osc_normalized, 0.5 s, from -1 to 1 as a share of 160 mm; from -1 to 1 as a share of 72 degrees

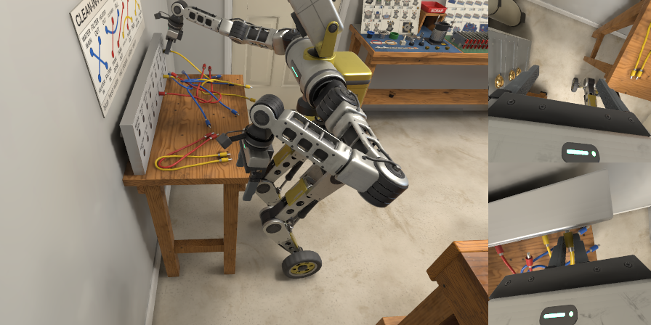R 567 -576 939, 38 -3 -93, -8 -100 0, 16. L 336 380 1012, 20 0 -98, 0 -100 0, 110. Base. Camera 442 920 1590, -14 -71 -69, -99 15 4

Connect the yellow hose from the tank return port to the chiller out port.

[0.017, 0.000, 0.000, 0.000, 0.000, 0.000, 1.00, 0.000, 0.000, 0.000, 0.000, 0.000, 0.000, -1.00, 0.000, 0.000, 0.000]
